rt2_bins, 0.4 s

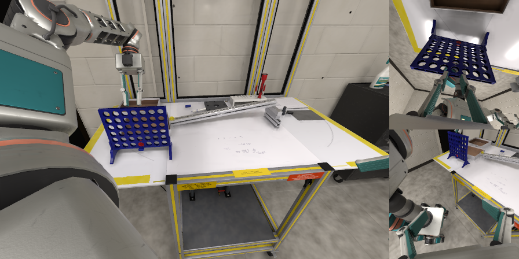R 435 -82 1157, -13 74 -66, 97 24 8, 144. L 403 606 1167, -41 -42 -81, 70 -71 0, 35. Camera 113 57 1410, 65 53 -55, 63 -78 0

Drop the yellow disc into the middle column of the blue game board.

0 128 128 128 128 128 128 0 147 139 156 153 105 127 192
